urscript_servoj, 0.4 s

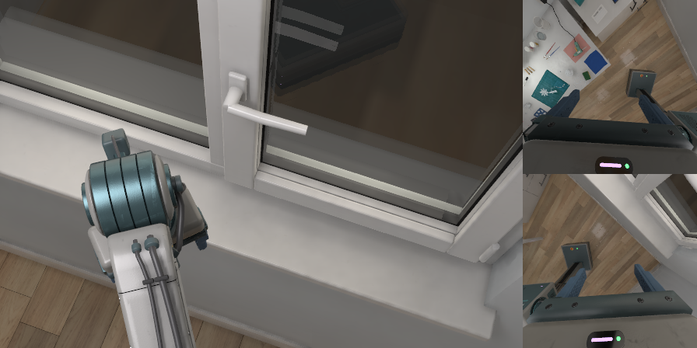R joints 3 144 71 140 -107 -12, 407 -566 1604, 0 -4 -100, 0 -100 4, 89. L joints -7 143 56 140 -110 -21, 439 619 1605, 0 0 -100, 0 -100 0, 110. Torso joints 855. Camera 138 -539 2442, 34 -20 -92, -44 -90 3
servoj([0.0470, 2.5182, 1.2440, 2.4422, -1.8678, -0.2151]) # right
rq_move(48) # right
servoj([-0.1221, 2.4932, 0.9771, 2.4501, -1.9193, -0.3673]) # left
rq_move(0) # left
set_torso([0.855])

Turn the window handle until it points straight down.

servoj([0.0661, 2.5089, 1.4058, 2.1598, -1.6685, -0.1976]) # right
rq_move(81) # right
servoj([-0.1244, 2.4944, 0.9759, 2.4520, -1.9186, -0.3672]) # left
